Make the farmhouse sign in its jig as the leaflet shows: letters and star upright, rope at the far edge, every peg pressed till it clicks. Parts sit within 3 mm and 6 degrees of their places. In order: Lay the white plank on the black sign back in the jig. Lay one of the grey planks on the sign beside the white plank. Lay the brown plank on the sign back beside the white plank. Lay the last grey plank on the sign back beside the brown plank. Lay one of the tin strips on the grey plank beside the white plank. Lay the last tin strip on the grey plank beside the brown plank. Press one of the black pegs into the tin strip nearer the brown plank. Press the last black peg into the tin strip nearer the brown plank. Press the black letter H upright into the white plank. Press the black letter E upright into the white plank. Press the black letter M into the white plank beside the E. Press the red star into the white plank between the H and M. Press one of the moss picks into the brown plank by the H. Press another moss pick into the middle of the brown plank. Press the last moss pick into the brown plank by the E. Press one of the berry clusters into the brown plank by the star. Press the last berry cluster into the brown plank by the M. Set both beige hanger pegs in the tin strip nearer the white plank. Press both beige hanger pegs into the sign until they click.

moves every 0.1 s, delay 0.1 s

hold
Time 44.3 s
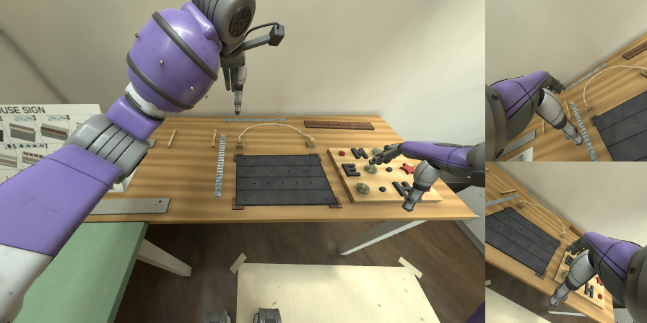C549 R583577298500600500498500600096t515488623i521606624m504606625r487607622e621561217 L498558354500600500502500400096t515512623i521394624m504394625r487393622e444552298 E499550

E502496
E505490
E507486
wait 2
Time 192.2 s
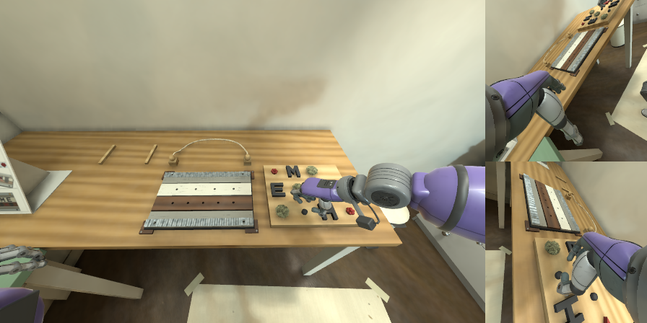C546 R550617309500600500423500564017t517524606i517569608m506544575r490540566e622541250 L386600256500600500449500414096t515512623i521394624m504394625r487393622e404567174 E500547

hold
R503510501 Lt500497501i500503501m500504500r500504500
R505519503 Lt500496501m500501500
R504520502 Lt500498500i500501500m500502500r500502500
R502516501 Lt500496501i500503501m500502500r500501500
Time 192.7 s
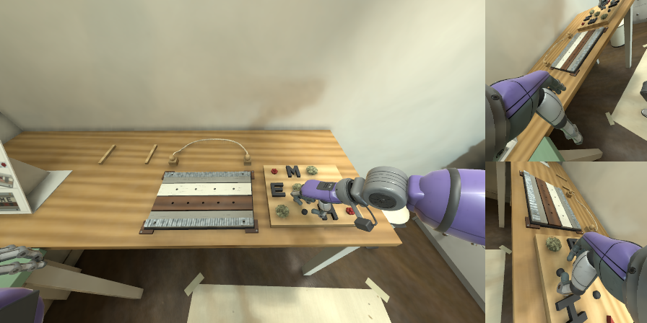C546 R551622310500600500423500564017t517524606i517569608m506544575r490540566e621543251 L386600256500600500449500414096t515509624i521397625m504396625r488397622e404567174 E500547

R501513500 Lt499500500i500501500m500502500
R500510500 Lt500501500
R500506500 Lt500501500
R500503500
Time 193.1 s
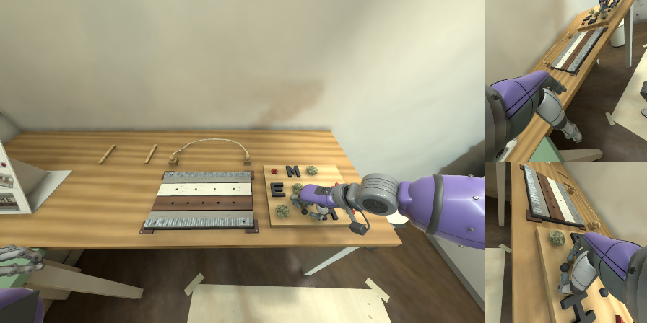C546 R552627310500600500423500564017t517524606i517569608m506544575r490540566e621545252 L386600256500600500449500414094t515509624i521402626m504398625r488397622e404567174 E500547

hold
hold
Rt500502500i500497500
Rt501505500i501495500
Ri501495500
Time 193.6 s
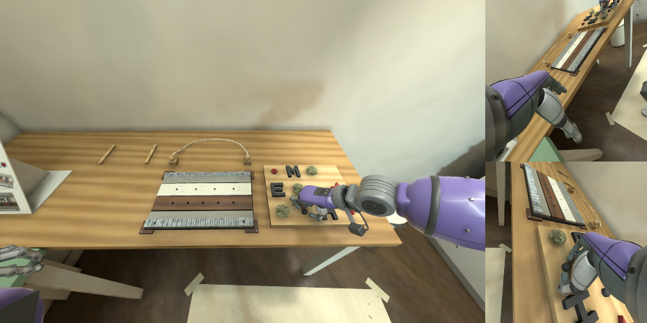C546 R552627310500600500423500564014t517526606i517566608m506544575r490540566e621545252 L386600256500600500449500414093t515508624i521402627m504398625r488397622e404567174 E500547

Ri500495500
Rt500502500i500495500
Ri500495500
Rt500502500i501495500
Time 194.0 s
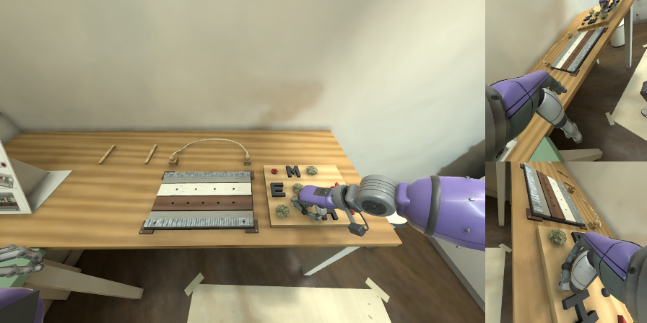C546 R552627310500600500423500564008t517530606i518561608m506544575r490540566e621545252 L386600256500600500449500414093t515508624i521402627m504398625r488397622e404567174 E500547

Rt500500499i500498499
Rt501503498i501497497m500500498r500500498
Rt501506497i501494496m500500497r500500497
Rt500506498m500500497r500500497
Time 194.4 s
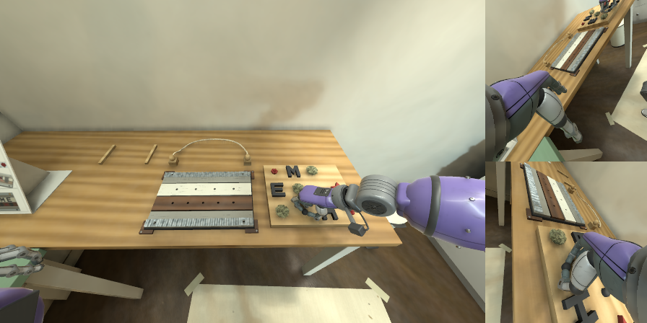C546 R552627310500600500423500564006t518531605i518560607m506544573r490540564e621545252 L386600256500600500449500414093t515508624i521402627m504398625r488397622e404567174 E500547

Rt500507498i501492497m500500497r500500497
Rm500500497r500500497
Rm500500497r500500497
Ri502491496m500500497r500500497
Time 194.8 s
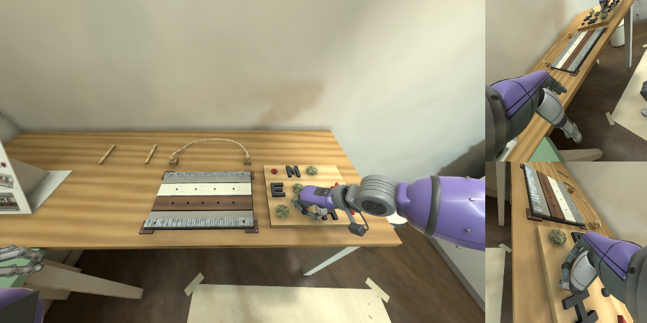C546 R552627310500600500423500564005t518532606i518560608m506544569r490540561e621545252 L386600256500600500449500414093t515508624i521402627m504398625r488397622e404567174 E500547

hold
Ri502491495m500500497r500501497
R500499500
R500494500m500500497
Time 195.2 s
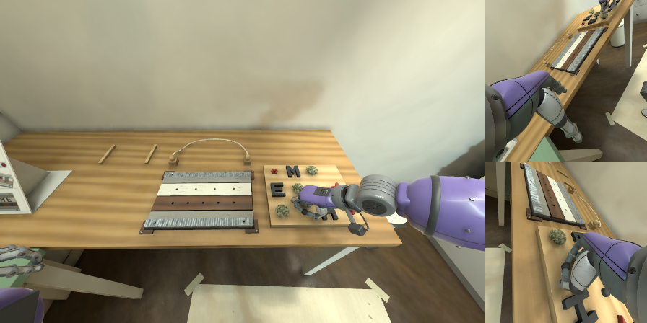C546 R552627310500600500423500564005t518532606i519560608m506544565r490541557e621545252 L386600256500600500449500414093t515508624i521402627m504398625r488397622e404567174 E500547

R500489500m500501498r500501499
R500486500
R499485500
R496482500m500500499r500501499
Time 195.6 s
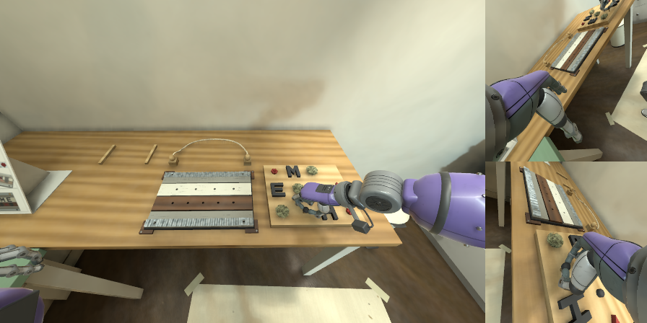C546 R551622310500600500423500564006t518532606i519560608m506545563r490542556e621543251 L386600256500600500449500414093t515508624i521402627m504398625r488397622e404567174 E500547

R491480499
R478484498
R465489498e492501521
R455495498
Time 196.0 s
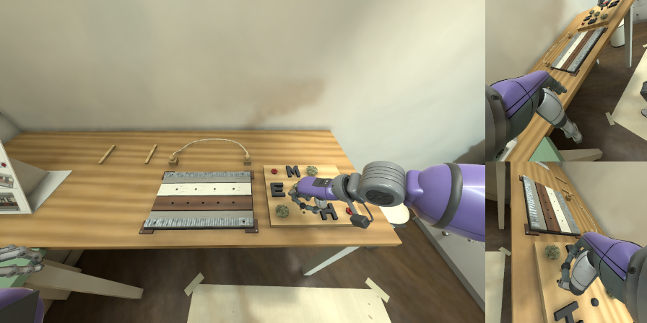C546 R543615309500600500423500564005t518532606i519560608m506545563r490543555e620542255 L386600256500600500449500414093t515508624i521402627m504398625r488397622e404567174 E500547

R450498497
R448500496
R446500496
R447500497
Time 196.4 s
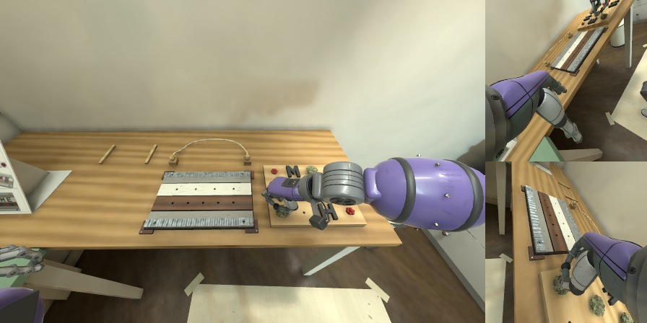C546 R521615308500600500423500564005t518532606i519560608m506545563r490543555e609550270 L386600256500600500449500414093t515508624i521402627m504398625r488397622e404567174 E500547

R448500497e463517534
R447500496e459515533
R448500496e456515529
R447500496e453515526
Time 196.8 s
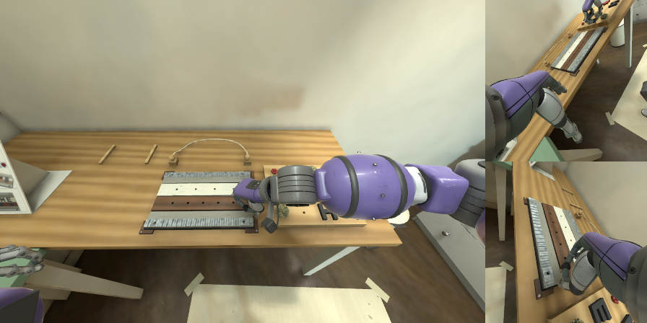C546 R498615306500600500423501564005t518532606i519560608m506545563r490543555e592557284 L386600256500600500449500414093t515508624i521402627m504398625r488397622e404567174 E500547

R446499497e450513523
R447500497e450511519
R447500496e449510515
R447500496e448509512
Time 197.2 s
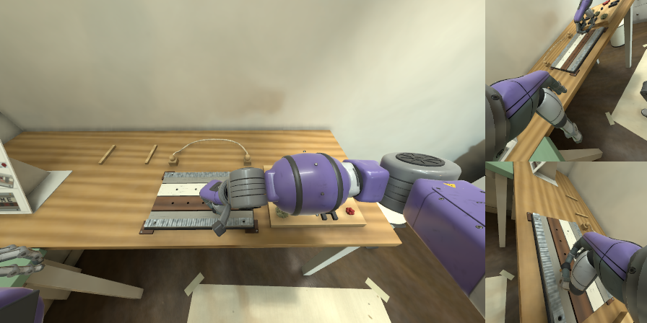C546 R475615305500600499423501564005t518532606i519560608m506545563r490543555e570562293 L386600256500600500449500414093t515508624i521402627m504398625r488397622e404567174 E500547

R447499496e448506508
R447500496e448505504
R447500496e448503501
R450500497e451502498
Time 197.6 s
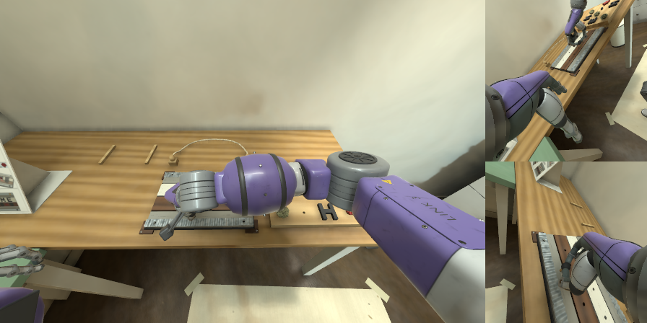C546 R453615303501600499423501564005t518532606i519560608m506545563r490543555e547564295 L386600256500600500449500414093t515508624i521402627m504398625r488397622e404567174 E500547

R455500497e456500495
R462501498
R469503498
R480506499
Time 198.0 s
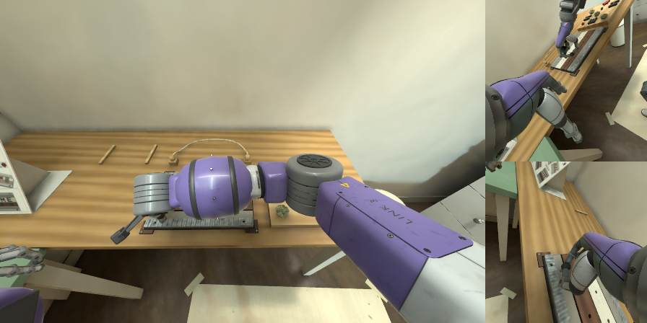C546 R435615302501600499423501564005t518532606i519560608m506545563r490543555e530564293 L386600256500600500449500414093t515508624i521402627m504398625r488397622e404567174 E500547

R489508499e490509493
R495507500e496512493
R498504500e499511494
R500503501
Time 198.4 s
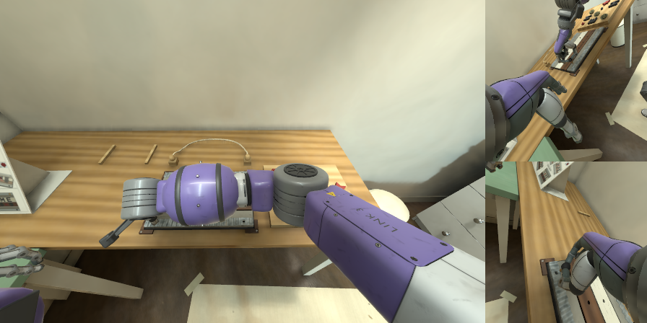C546 R432618302500600500423500564005t518532606i519560608m506545563r490543555e527567290 L386600256500600500449500414093t515508624i521402627m504398625r488397622e404567174 E500547

R501504500
R500503500
R500502500
hold
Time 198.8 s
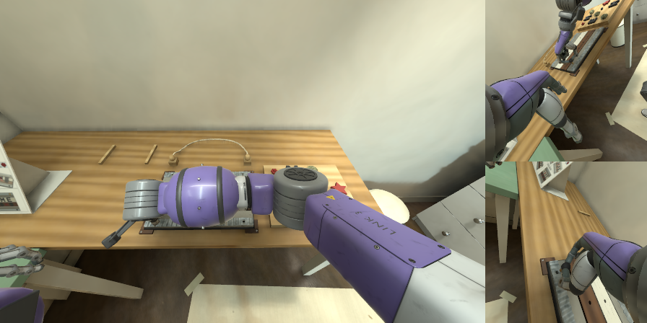C546 R432619302500600500423500564005t518532606i519560608m506545563r490543555e527568289 L386600256500600500449500414093t515508624i521402627m504398625r488397622e404567174 E500547

R500501500
hold
hold
R500504500t501508496i501490495r500500501
R500509501t502513493i503485491m500500501
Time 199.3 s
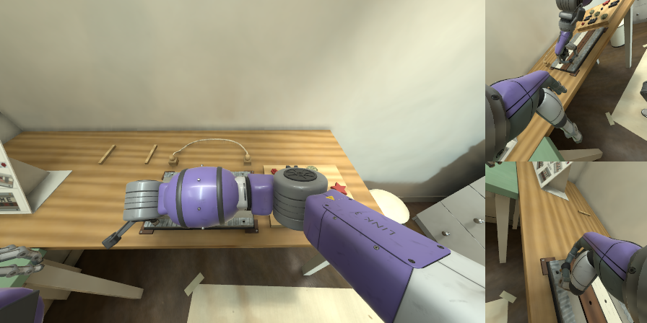C546 R432620302500600500423500564005t518532606i518560608m506545563r490543556e527569289 L386600256500600500449500414093t515508624i521402627m504398625r488397622e404567174 E500547

R500510501t502514493
R500509500t502515492i504483490
R500508499m500500499
R500507499
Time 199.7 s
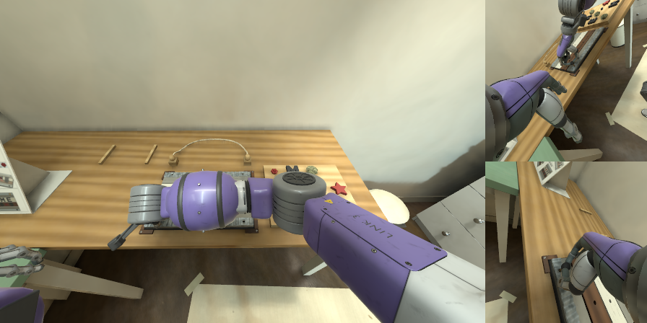C546 R432624302500600500423500564005t519532607i518560608m506545563r490543556e527571288 L386600256500600500449500414093t515508624i521402627m504398625r488397622e404567174 E500547

R500507500
R500509500e500508495
R500510500e500511493
R500510500e500511493
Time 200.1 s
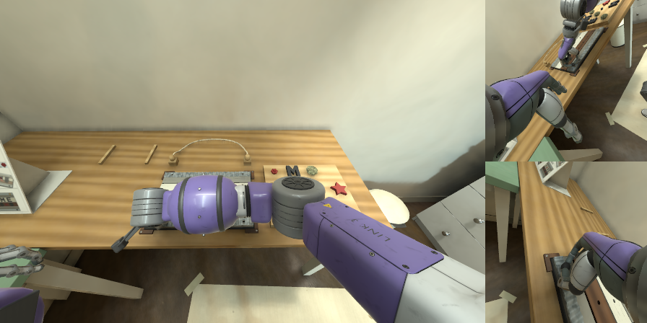C546 R432626302500600500423500564005t519532606i518560608m506545562r490543556e527573286 L386600256500600500449500414093t515508624i521402627m504398625r488397622e404567174 E500547

R500511500
R500513500
hold
hold
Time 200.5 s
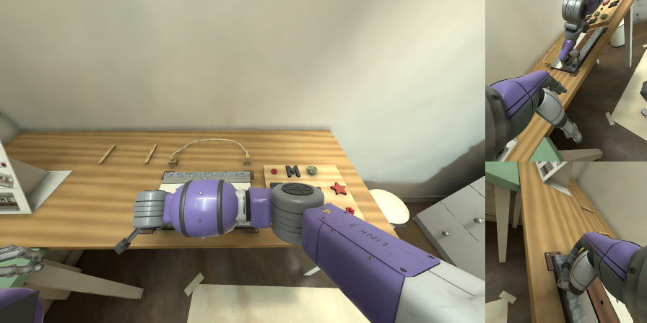C546 R432628303499600500423499564006t519532606i518560608m506545562r490543556e526575285 L386599256500600500449500414093t515508624i521402627m504398625r488397622e403567174 E500547

hold
R500505500
R500501500t500512495i502487494
Rt500504498i501495498
R500501500t500499500i500501500
Rt500498500
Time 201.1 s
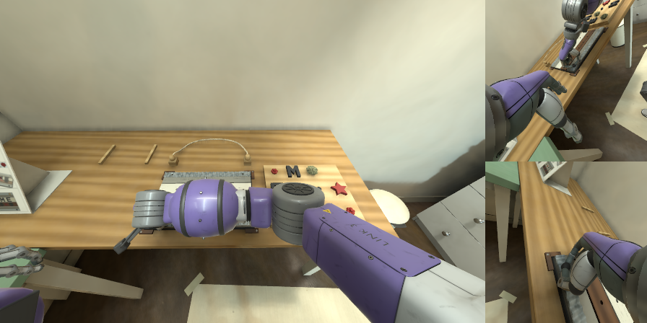C546 R432628302500600500423500564007t519531606i518561608m506545562r490543556e527575285 L386599256500600500449500414093t515508624i521402627m504398625r488397622e404567174 E500547

Rt500497501i500502500
Rt500497501i500502500
Rt499495500i499507500m500500502r500499501
Rt499495500i499508499m500499506r500499505
Rt499497499i499507499m500499508r500499505
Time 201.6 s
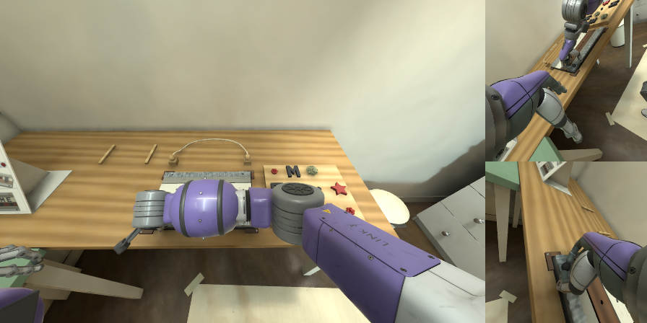C546 R432628302500600500423500564015t518525607i517567608m506544565r490542558e527575285 L386599256500600500449500414093t515508624i521402627m504398625r488397622e404567174 E500547

Rt499501500m500499507r500499506
R500499500i500499501m500500505r500499505
R500493500m500500503r500499504
R500488500t500503499i500498500m500500503
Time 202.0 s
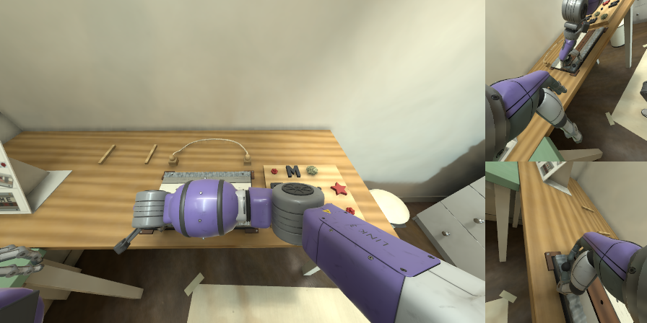C546 R432627302500600500423500564015t517526607i517569608m506543573r490541565e527575285 L386599256500600500449500414093t515508624i521402627m504398625r488397622e404567174 E500547

R500486500t500504500i501495500
R500488500t500503500i501495500
R500491500t500502500i501495500
Rt500502500i500495500
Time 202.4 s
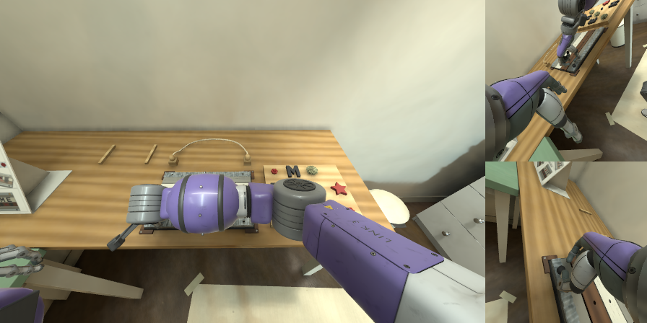C546 R432622302500600500423500564009t517530607i518563608m506543575r490540566e527573287 L386599256500600500449500414093t515508624i521402627m504398625r488397622e404567174 E500547

Rt500502500i500495500
Rt500503500i500495500
R499502500t500503500i501495500
R499503500t500503500i501495500
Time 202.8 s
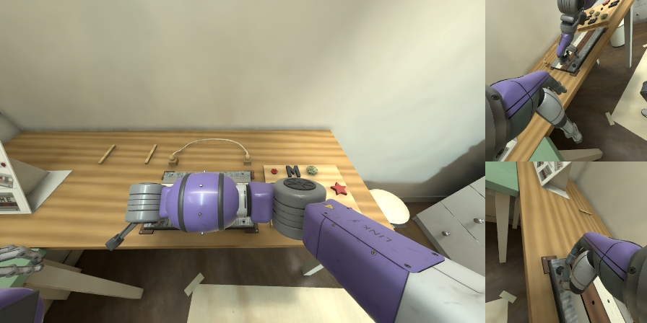C546 R432622302500600500423500564002t517533607i518557608m506543575r490540566e527573287 L386599256500600500449500414093t515508624i521402627m504398625r488397622e404567174 E500547

R500506500t500503500i501495500
R501507500t500503500i500495500
R501508500t500503500
R500507500t500504499
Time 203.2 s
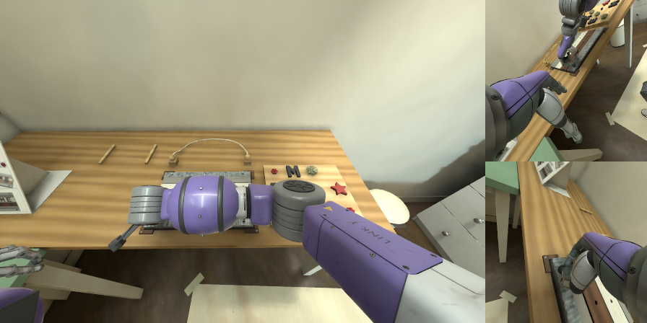C546 R432625302500600500423500564000t517537607i519552608m507543575r490540566e527574286 L386599256500600500449500414093t515508624i521402627m504398625r488397622e404567174 E500547

R500506500t500504499
R500507499t500505500
R500507500
R500507500
hold
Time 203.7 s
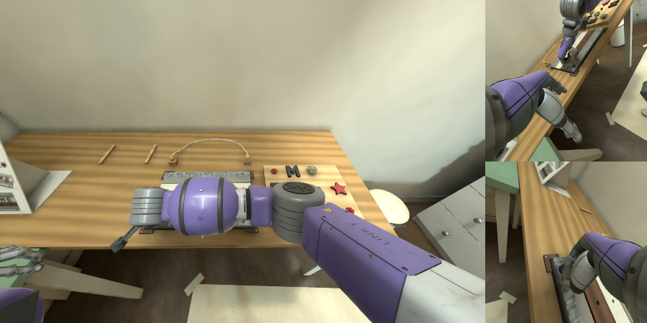C546 R432625302499600500423499564000t516538606i519551608m507543575r490540566e527574286 L386599256500600500449500414093t515508624i521402627m504398625r488397622e404567174 E500547

Rt501504500
R500506500t501499500i499506500
R500498500t501492502i498513500
R500487501t501485500i497521500
R502474501t500485500e502487509
R507469501t500492499i499506500e507485511
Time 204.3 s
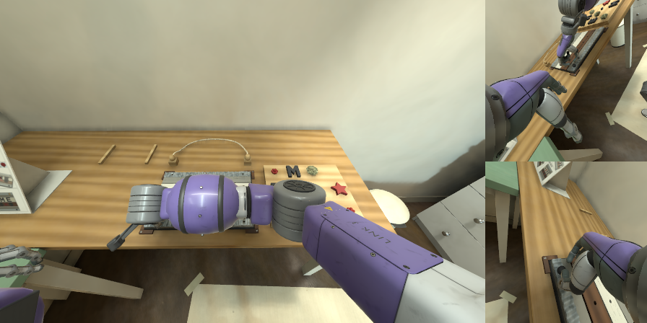C546 R433620302500600500423500564017t517526606i517570607m506543575r490540566e528572287 L386599256500600500449500414093t515508624i521402627m504398625r488397622e404567174 E500547

R521474504t500499500e521490512
R537482508i500498500e536495512
R548491511e547498510
R552498511i500499500e551499505
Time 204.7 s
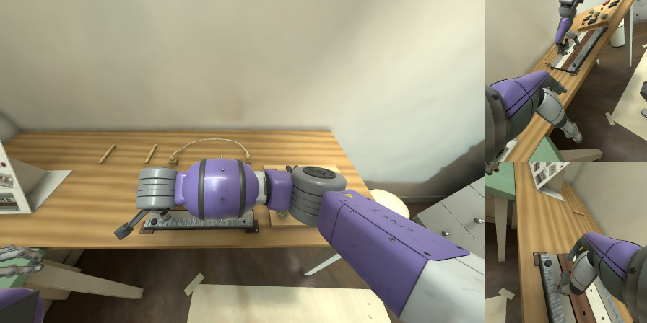C546 R446611305500600500423500564018t517524606i517570607m506543575r490540566e541569292 L386599256500600500449500414093t515508624i521402627m504398625r488397622e404567174 E500547

R553500512e553499502
R553500512e553497498
R553501511e552495495
R552500511e551493492
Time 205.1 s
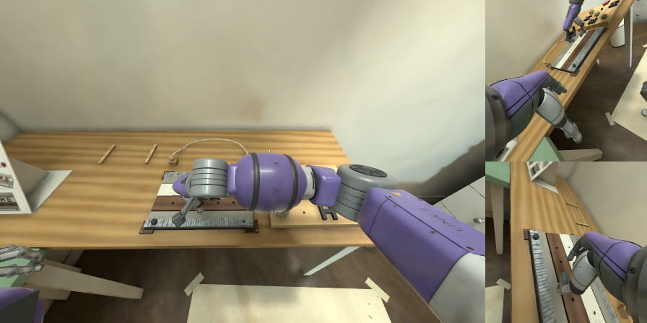C546 R469612310500600500423500564017t517525606i517569607m506543575r490540566e563568291 L386600257500600500449500414093t515508624i521402627m504398625r488397622e404567174 E500547

R552501511e550492489
R552500511e549490486
R552500511e547488484
R553500512
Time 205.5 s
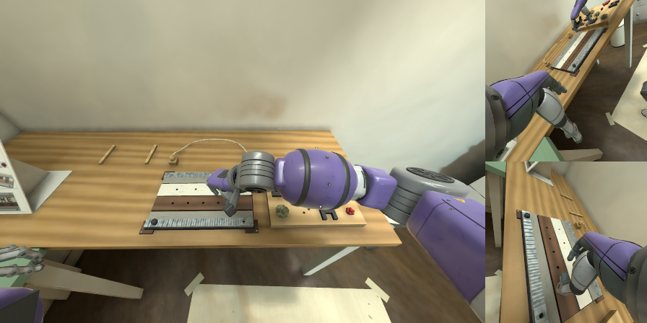C546 R491612315500600500423500564017t517525606i517569607m506543575r490540566e584564285 L386600256500600500449500414093t515508624i521402627m504398625r488397622e404567174 E500547

R552500511
R553500511
R552501511
R553501512
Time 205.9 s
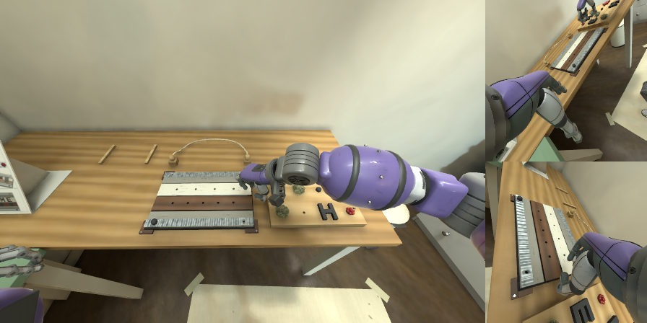C546 R514611319500600500423500564017t517525606i517569607m506543575r490540566e602558275 L386600256500600500449500414093t515508624i521402627m504398625r488397622e404567174 E500547

R553500511e530480475
R552500511500499500500
R553501512
R553500512
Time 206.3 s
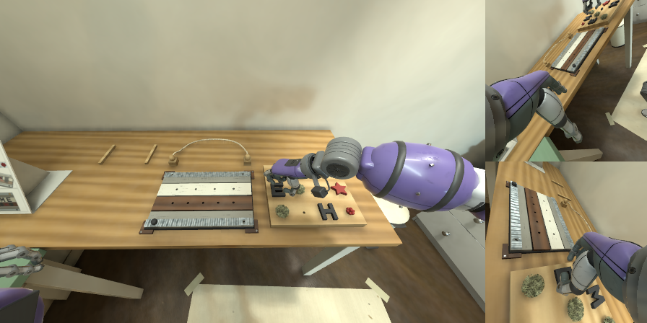C546 R536612324500600500423500563017t517525606i517569607m506543575r490540566e613551264 L386600256500600500449500414093t515508624i521402627m504398625r488397622e404567174 E500547

R553500511
R552500511
R552501511
R549503511
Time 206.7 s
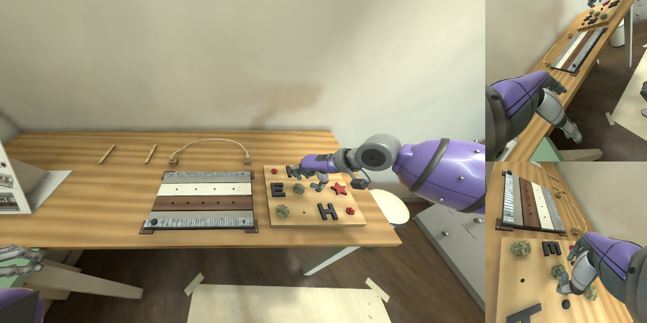C546 R559611329500600500423500563017t517525606i517569607m506543575r490540566e619547255 L386600256500600500449500414093t515508624i521402627m504398625r488397622e404567174 E500547

R537511508
R525518505
R512514502
hold
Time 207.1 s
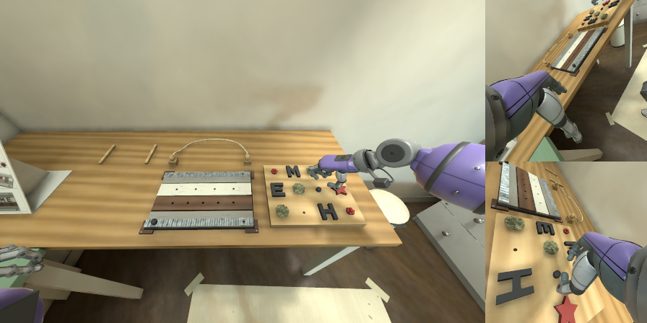C546 R570617331500600500423500563017t517525606i517569607m506543575r490540566e619548253 L386599256500600500449500414093t515508624i521402627m504398625r488397622e404567174 E500547

hold
hold
hold
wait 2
R499500500
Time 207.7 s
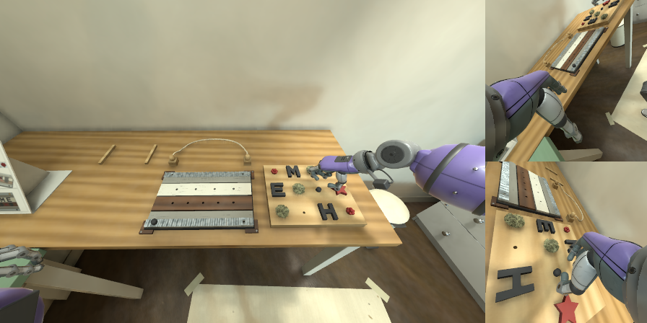C546 R570617331500600500423500563017t517525606i517569607m506543575r490540566e620548253 L386600256500600500449500414093t515508624i521402627m504398625r488397622e404567174 E500547

hold
hold
hold
R501510500e499500502
R501520500500501500500
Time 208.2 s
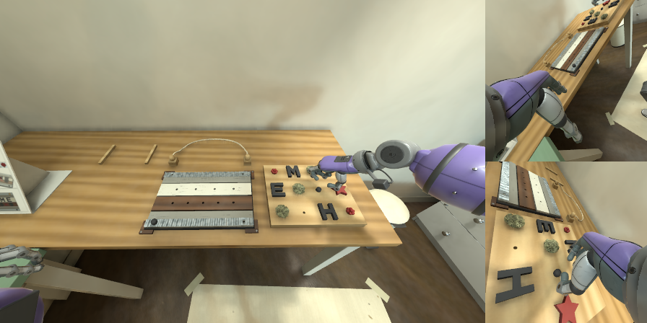C546 R570617331500600500423500563017t517525606i517569607m506543575r490540566e619548254 L386600256500600500449500414093t515508624i521402627m504398625r488397622e404567174 E500547

R501521501
R500517500
R500513500
R500511500
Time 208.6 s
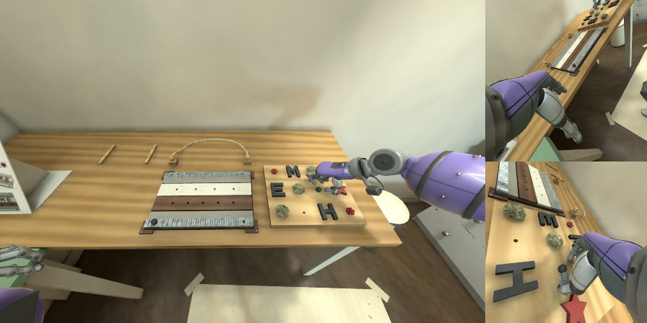C546 R570625331500600500423500564017t517525606i517569607m506543575r490540566e618551255 L386600256500600500449500414093t515508624i521402627m504398625r488397622e404567174 E500547

R500507500
hold
hold
Rt500502500i500498500
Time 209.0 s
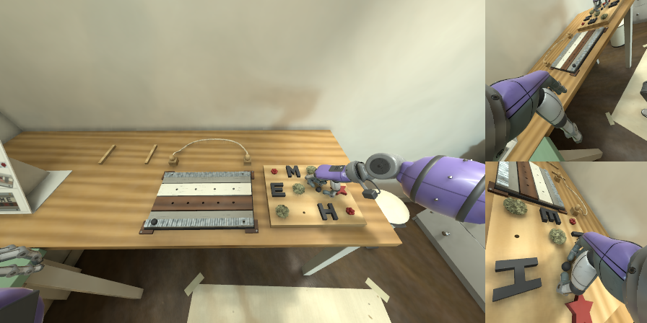C546 R570628331500600500423500564016t517525606i517569607m506543575r490540566e618551255 L386600256500600500449500414093t515508624i521402627m504398625r488397622e404567174 E500547

Rt500504500i500495500
Rt500504500
Rt500503500i500495500
Rt500502500i500495500
Rt500502500i500495500
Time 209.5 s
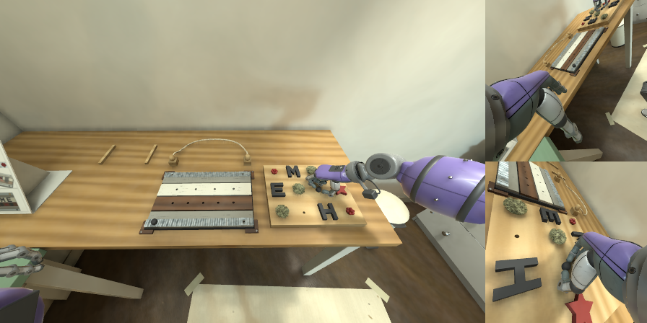C546 R570628331500600500423500564009t517529607i518563608m506543575r490540566e618551255 L386600256500600500449500414093t515508624i521402627m504398625r488397622e404567174 E500547

Rt500502500i500495500
Rt500503500i500497500
Rt500501499i500498499m500500499
Rt501504497i501496497m500500497r500500497
Rt501507496i501493496
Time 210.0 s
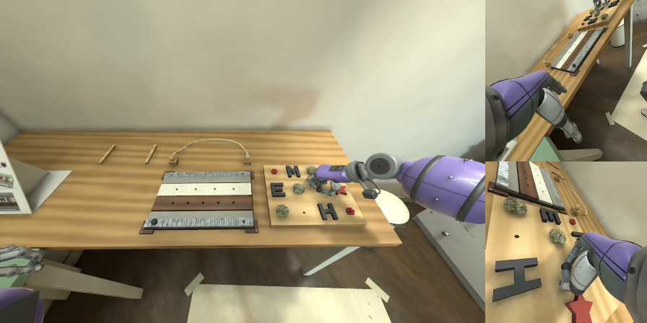C546 R570628331500600500423500564007t517530607i518560608m506543574r490540566e618551255 L386600256500600500449500414093t515508624i521402627m504398625r488397622e404567174 E500547

R500500500m500500497r500500497
Rt500507497i501491496m500500497r500500497
Rm500500497
Rm500500497r500500497
